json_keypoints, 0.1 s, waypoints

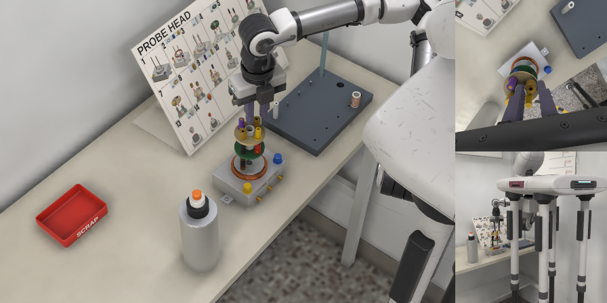R 603 19 195, 0 0 -100, -32 -95 0, 22. Base. Camera -97 766 1258, 48 -45 -76, -70 -72 -1
{"arm": {"points": [603.0, 19.3, 314.7, 609.7, 39.2, 194.7, 596.2, -0.9, 194.8]}, "base": [0.0, 0.0, 0.000]}

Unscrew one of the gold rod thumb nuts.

{"arm": {"points": [603.0, 19.4, 312.7, 623.3, 25.0, 192.7, 582.6, 13.4, 192.7]}, "base": [0.5, 0.4, 0.000]}
